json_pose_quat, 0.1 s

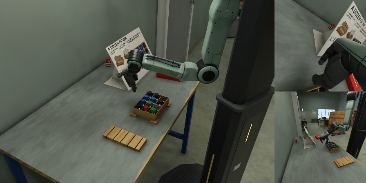R 400 244 114, -6 -19 -98, 99 -16 -3, 20, tips 20 29 148, 20 84 150, 8 52 89, -13 48 80. Base. Camera -555 838 842, 69 -46 -56, -56 -83 -1
{"arm": {"position": [0.400, 0.244, 0.114], "rotation": [0.052, 0.757, 0.645, -0.086], "gripper": 0.020, "thumb": [0.020, 0.029, 0.148], "index": [0.020, 0.084, 0.150], "middle": [0.008, 0.052, 0.089], "ring": [-0.013, 0.048, 0.080]}, "base": [0.000, 0.000, 0.000]}

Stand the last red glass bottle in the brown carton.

{"arm": {"position": [0.399, 0.244, 0.114], "index": [0.020, 0.083, 0.150], "middle": [0.007, 0.052, 0.090], "ring": [-0.013, 0.048, 0.079]}, "base": [0.038, 0.002, 0.100]}
